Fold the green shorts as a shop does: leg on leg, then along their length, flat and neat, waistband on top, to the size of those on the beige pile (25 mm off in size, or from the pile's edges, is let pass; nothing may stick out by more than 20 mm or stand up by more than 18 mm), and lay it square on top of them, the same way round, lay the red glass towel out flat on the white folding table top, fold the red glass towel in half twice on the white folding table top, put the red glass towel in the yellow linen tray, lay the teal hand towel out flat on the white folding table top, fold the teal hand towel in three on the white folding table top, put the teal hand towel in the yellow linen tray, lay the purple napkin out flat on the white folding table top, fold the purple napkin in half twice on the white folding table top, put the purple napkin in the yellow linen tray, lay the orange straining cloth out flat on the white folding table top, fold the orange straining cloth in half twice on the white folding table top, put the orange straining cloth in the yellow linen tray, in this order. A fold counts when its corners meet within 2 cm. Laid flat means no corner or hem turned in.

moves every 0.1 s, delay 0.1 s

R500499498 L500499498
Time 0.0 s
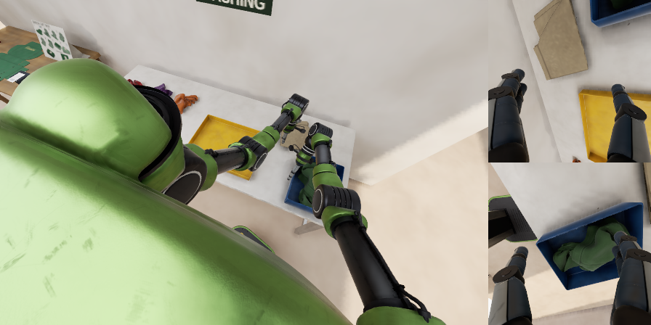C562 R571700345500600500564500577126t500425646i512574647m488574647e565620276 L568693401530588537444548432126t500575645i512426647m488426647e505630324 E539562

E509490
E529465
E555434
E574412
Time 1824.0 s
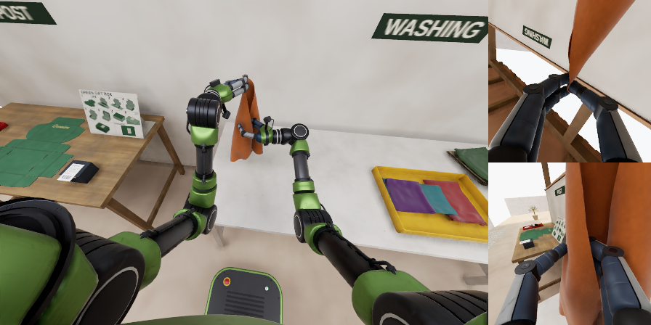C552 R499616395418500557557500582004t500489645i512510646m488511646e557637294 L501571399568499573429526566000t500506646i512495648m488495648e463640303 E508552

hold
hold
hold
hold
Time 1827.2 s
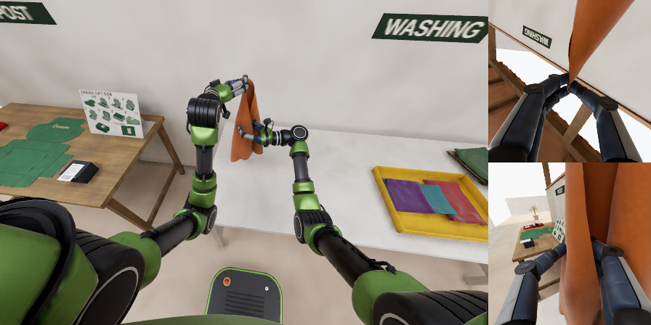C552 R499618395417500556556500583006t500488645i512511647m488512646e557638293 L501571399568499573429526566000t500506646i512495648m488495648e463640303 E508552

R501513496
R501513496
R501513496
R501513495
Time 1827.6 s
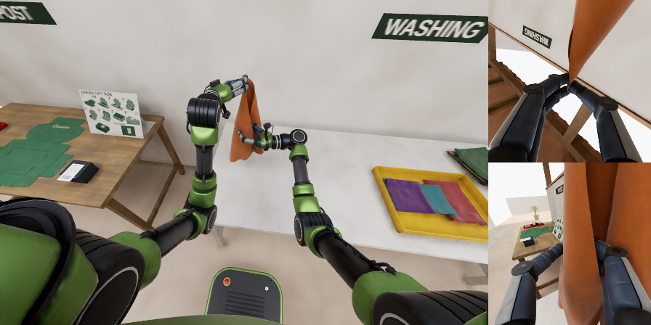C552 R500623394417500556556500583013t500484645i512514646m488514646e557639292 L501571399568499573429526566000t500506646i512495648m488495648e463640303 E508552

R501513495
R501513496
R501513496
R501513496
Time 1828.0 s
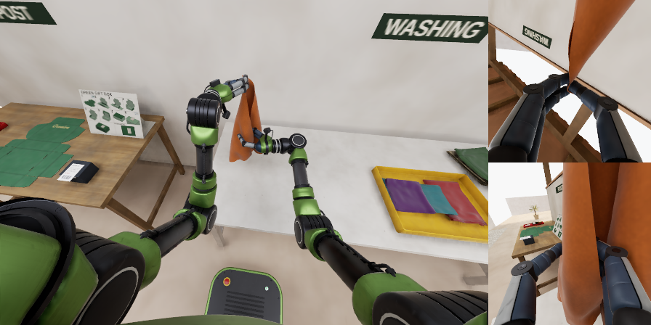C552 R500628393417500556556500583013t500484645i512514646m488515646e557640290 L501571399568499573429526566000t500506646i512495648m488495648e463640303 E508552

R501513495
R502512495
R502512496
R502512496
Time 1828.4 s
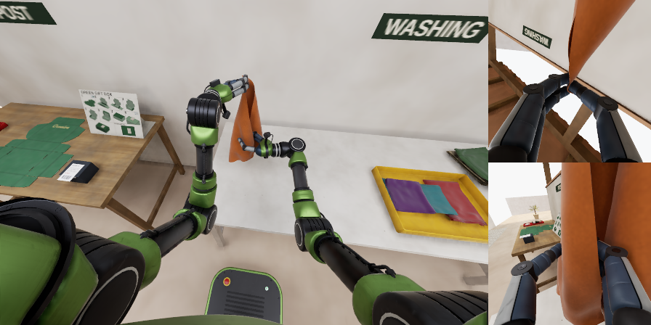C552 R500633392417500556556500583013t500484645i512514646m488515646e557641288 L501571399568499573429526566000t500506646i512495648m488495648e463640303 E508552

R501513496
R501512495
R501511496
R502508497
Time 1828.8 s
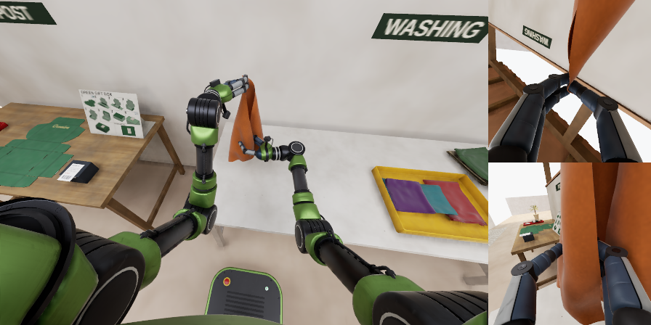C552 R501638391417500556556500583013t500484645i512514646m488515646e557642287 L501571399568499573429526566000t500506646i512495648m488495648e463640303 E508552

R501504498
hold
hold
hold
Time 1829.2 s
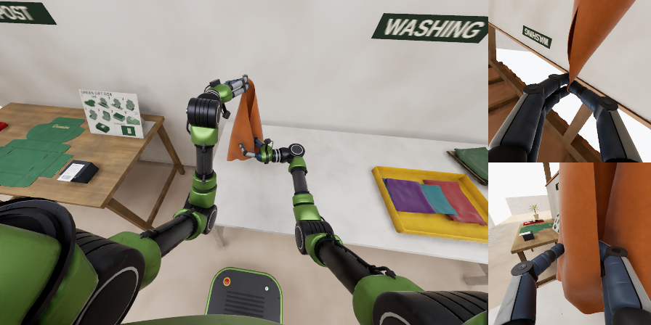C552 R501640390417500556556500583013t500484645i512514646m488515646e558643287 L501571399568499573429526566000t500506646i512495648m488495648e463640303 E508552

hold
hold
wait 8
R501501498
R502503497i500501500m500501500
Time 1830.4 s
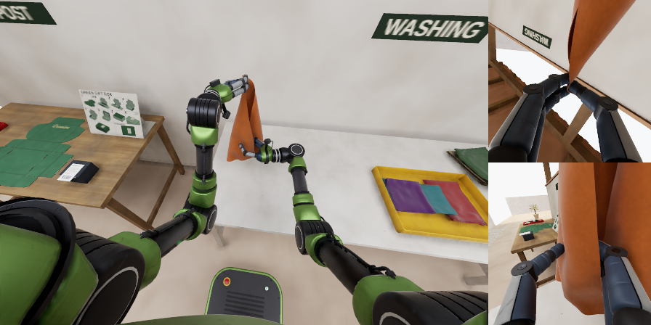C552 R501640390417500556556500583013t500484645i512514646m488515646e558643287 L501571399568499573429526566000t500506646i512495648m488495648e463640303 E508552

R503506496
R503507496
R503508495
R503509495501500499500t500499500
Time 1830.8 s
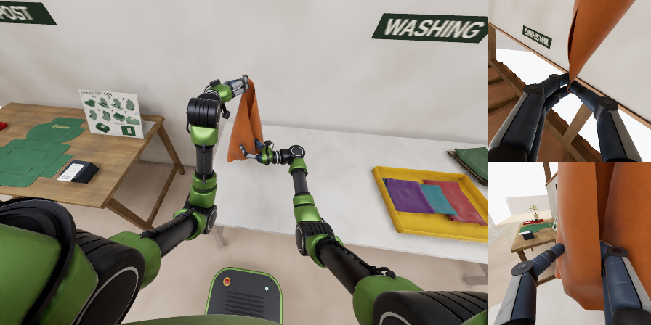C552 R502642389417500556556500583014t500484645i512515646m488515647e558643286 L501571399568499573429526566000t500506646i512495648m488495648e463640303 E508552

R504510495
R505509495
R505509495
R505508495
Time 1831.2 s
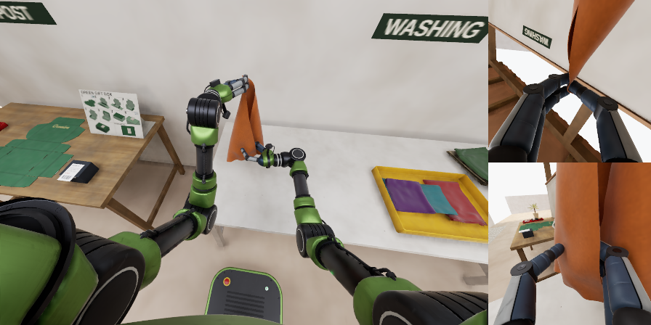C552 R504645388417500556556499583015t500483645i512515646m488515647e558644285 L501571399568499573429526566000t500506646i512495648m488495648e463640303 E508552

R504508495
R504508495
R505508495
R506508495
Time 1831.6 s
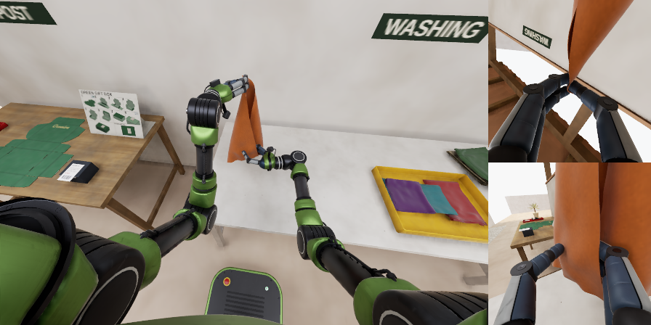C552 R505649387417500556556499583015t500483645i512515646m488515647e559645283 L501571399568499573429526566000t500506646i512495648m488495648e463640303 E508552

R506507495
R506508495
R506508494
R506508494
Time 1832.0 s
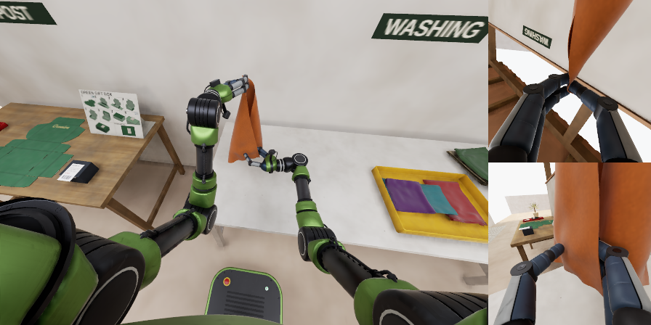C552 R507652385417500556556499583015t500483645i512515646m488515647e560645282 L501571399568499573429526566000t500506646i512495648m488495648e463640304 E508552

R505506495
R504504496
hold
hold
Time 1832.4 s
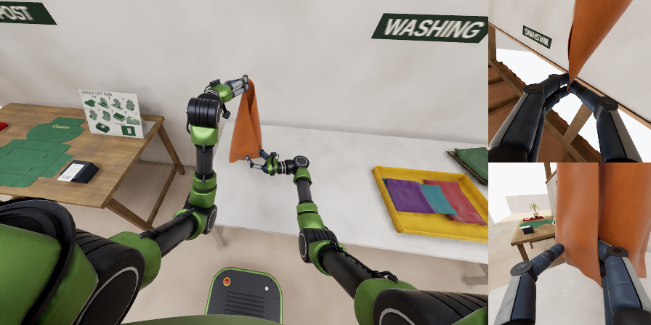C552 R509654384417500556556499583015t500483645i512515646m488515647e560646281 L501571399568499573429526566000t500506646i512495648m488495648e463640304 E508552

hold
hold
hold
hold
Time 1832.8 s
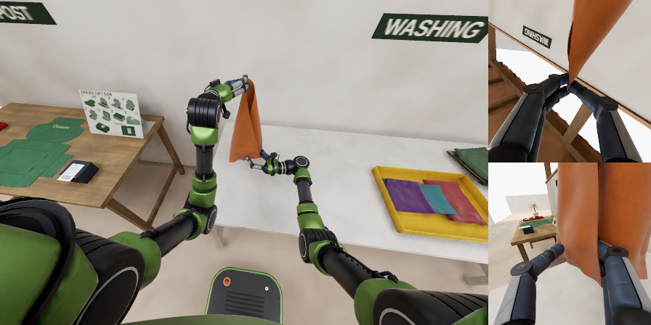C552 R509654384417500556556499583015t500483645i512515646m488515647e560646281 L501571399568499573429526566000t500506646i512495648m488495648e463640304 E508552

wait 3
R501500499500499500500
R502501499499498499500
R505501499498497498500
R506502500498496496500
R507502500498496496500
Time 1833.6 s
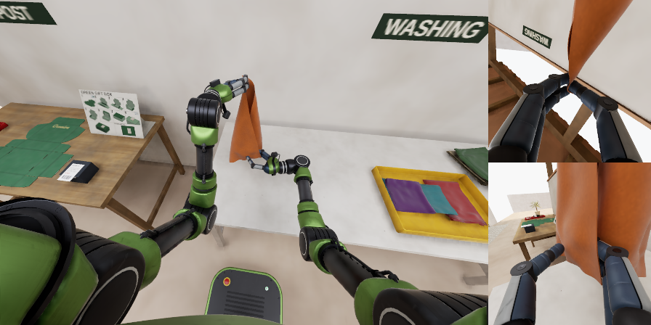C552 R510655384416502554554500584015t500483645i512515646m488515647e561645282 L501571399568499573429526566000t500506646i512495648m488495648e463640304 E508552

R507503499497496496500
R507502499497496496500
R507503499498495496500t500501500m500499500
R507503499498495496500m500499500
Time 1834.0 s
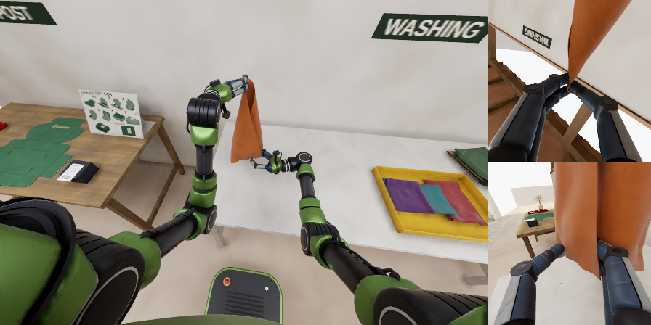C552 R513656384413508549550500587015t500483645i512515646m488515647e562643285 L501571399568499573429526566000t500506646i512495648m488495648e463640303 E508552

R508502500498495496500m500499500
R508502500497495496500m500501500
R507502500497495496500m500501500
R506502499498496496500
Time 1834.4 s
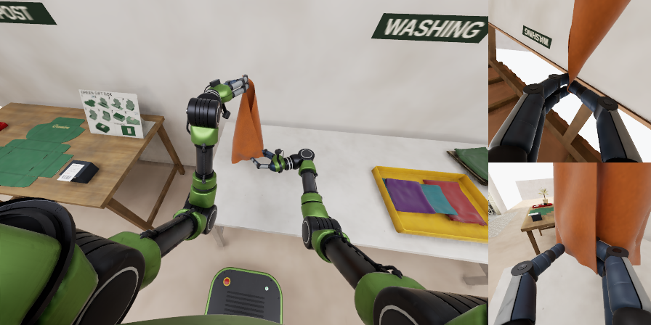C552 R515657384411513544544500590014t500484645i512515646m488515647e563641289 L501571399568499573429526566000t500506646i512495648m488495648e463640303 E508552

R504501499499497497500t500499500
R502500499
hold
hold
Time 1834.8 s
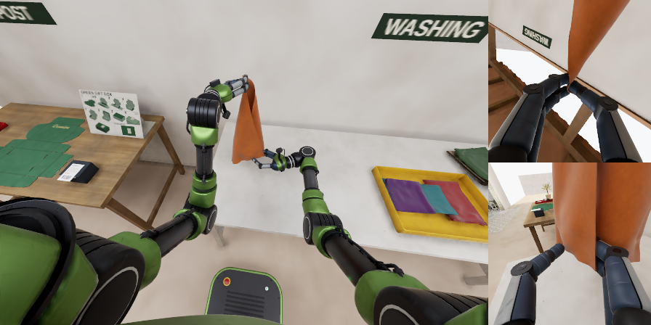C552 R517658384410517541541500591015t500483645i512515646m488516647e564639292 L501571399568499573429526566000t500506646i512495648m488495648e463640303 E508552

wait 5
R501499499
R503498499
R505497499500500499500
R506496499
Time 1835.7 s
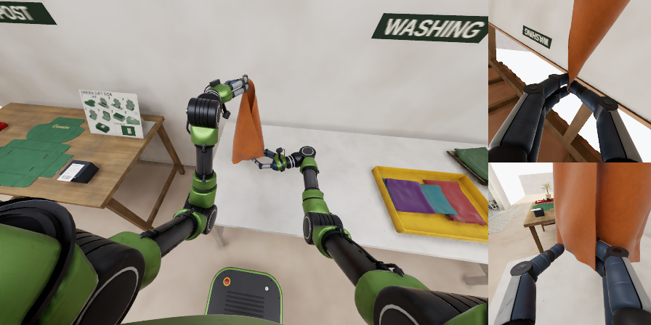C552 R517658384410517540541500591015t500483645i512515646m488516647e564639292 L501571399568499573429526566000t500506646i512495648m488495648e463640303 E508552

R507495499
R507495499
R507495499
R507495499
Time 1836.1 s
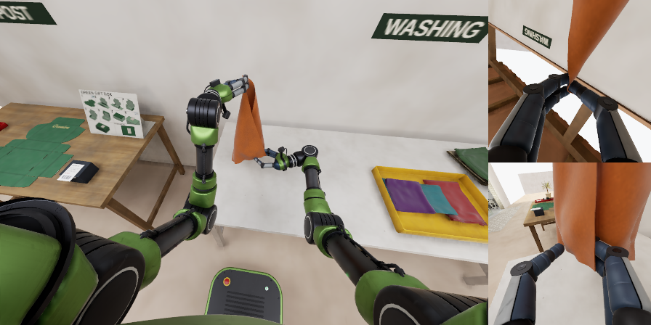C552 R519657384410517540541500591015t500483645i512515646m488516647e565639292 L501571399568499573429526566000t500506646i512495648m488495648e463640303 E508552

R507496499
R507496499
R505497499
R504497499500501500500
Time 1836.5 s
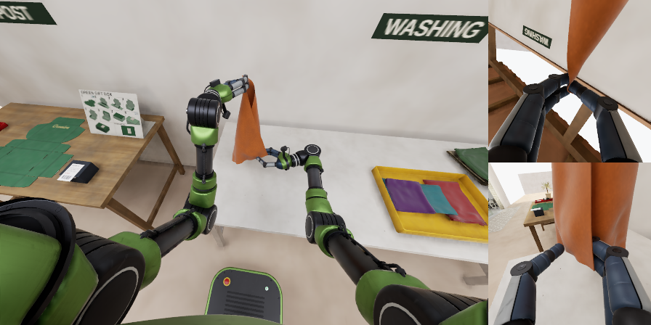C552 R522656384410517540541500591015t500483645i512515646m488516647e566638292 L501571399568499573429526566000t500506646i512495648m488495648e463640303 E508552

hold
hold
hold
hold
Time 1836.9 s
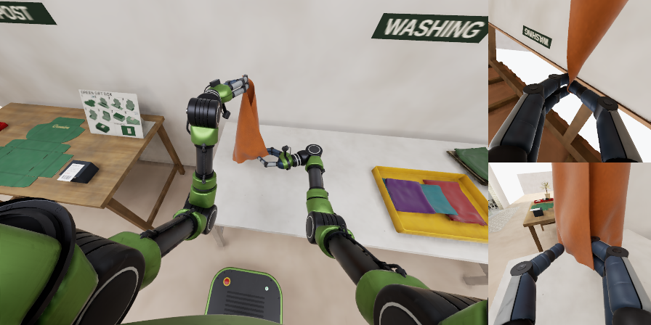C552 R523655384411518541542500591015t500483645i512515646m488516647e567639292 L501571399568499573429526566000t500506646i512495648m488495648e463640303 E508552

hold
hold
hold
hold
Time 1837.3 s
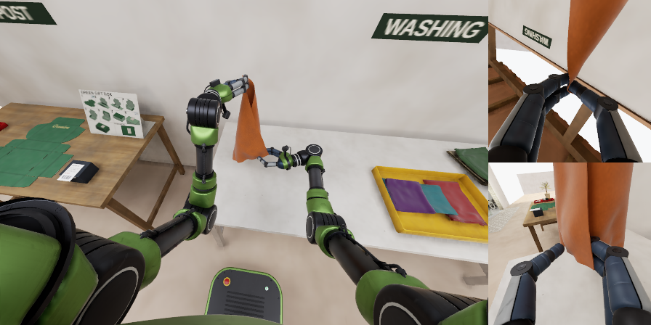C552 R523655384411517541542500591015t500483645i512515646m488516647e567639292 L501571399568499573429526566000t500506646i512495648m488495648e463640303 E508552

hold
hold
hold
hold
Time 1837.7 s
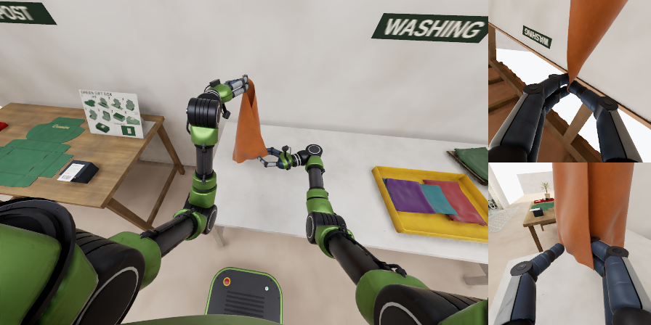C552 R523655384411517541542500591015t500483645i512515646m488516647e567639292 L501571399568499573429526566000t500506646i512495648m488495648e463640303 E508552

hold
hold
hold
hold
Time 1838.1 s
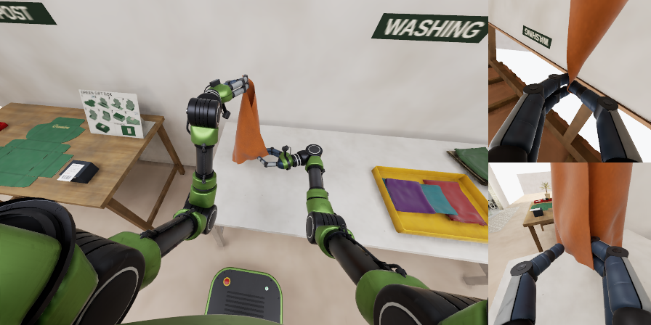C552 R523655384411517541542500591015t500483645i512515646m488516647e567639292 L501571399568499573429526566000t500506646i512495648m488495648e463640303 E508552

hold
hold
hold
hold
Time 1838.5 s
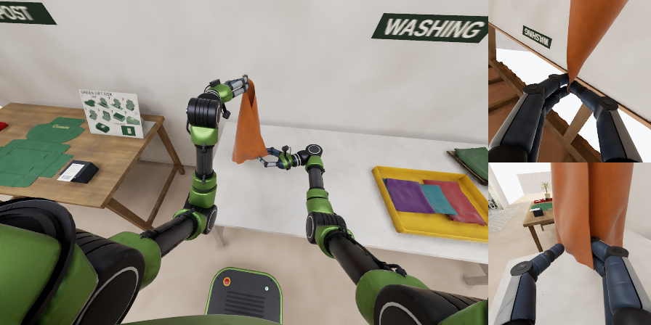C552 R523655384411517541542500591015t500483645i512515646m488516647e567639292 L501571399568499573429526566000t500506646i512495648m488495648e463640303 E508552

hold
hold
hold
hold
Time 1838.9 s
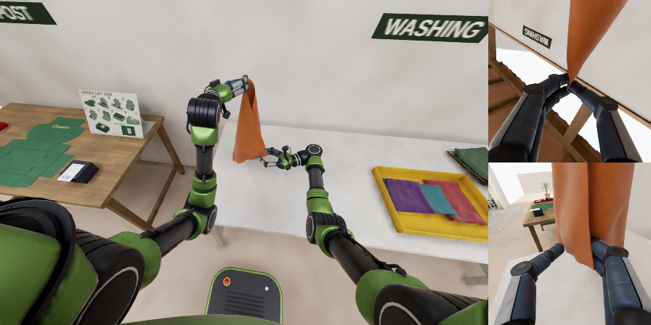C552 R523655384411517541542500591015t500483645i512515646m488516647e567639292 L501571399568499573429526566000t500506646i512495648m488495648e463640303 E508552

hold
hold
hold
hold
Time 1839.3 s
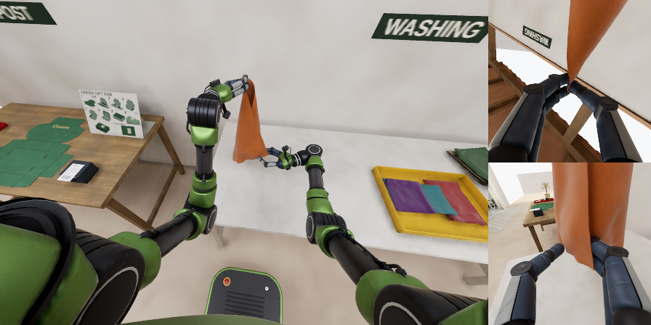C552 R523655384411517541542500591015t500483645i512515646m488516647e567639292 L501571399568499573429526566000t500506646i512495648m488495648e463640303 E508552

hold
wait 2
Rt500505500i500496500m500495500
hold
Rt500505500m500495500
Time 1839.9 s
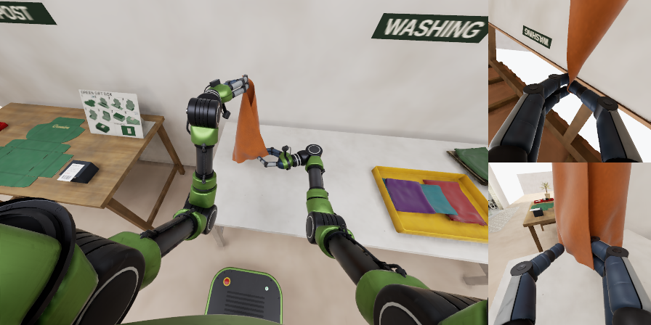C552 R523655384411517541542500591014t500484645i512515646m488515647e567639292 L501571399568499573429526566000t500506646i512495648m488495648e463640303 E508552

Rt500505500i500496500m500495500
Rt500505500i500496500m500495500
Rt500505500i500496500m500495500
Rt500505500i500496500m500495500
